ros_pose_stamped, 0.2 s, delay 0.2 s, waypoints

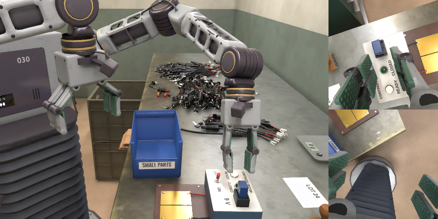R 507 21 266, 0 0 -100, 0 -100 0, 112. L 727 275 151, 25 -27 -93, -72 -70 1, 36. Camera 1010 -239 521, -66 64 -39, 69 72 0
right_pose: {position: {x: 0.5070, y: 0.0207, z: 0.2659}, orientation: {x: 1.000, y: 0.000, z: -0.001, w: 0.001}}
right_gripper: {position: 0.1119}
left_pose: {position: {x: 0.7271, y: 0.2747, z: 0.1508}, orientation: {x: 0.906, y: -0.381, z: 0.171, w: 0.075}}
left_gripper: {position: 0.0360}

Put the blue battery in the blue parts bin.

right_pose: {position: {x: 0.5075, y: 0.0206, z: 0.2655}, orientation: {x: 1.000, y: 0.000, z: 0.000, w: 0.000}}
left_pose: {position: {x: 0.7466, y: 0.2643, z: 0.1402}, orientation: {x: 0.905, y: -0.380, z: 0.178, w: 0.076}}
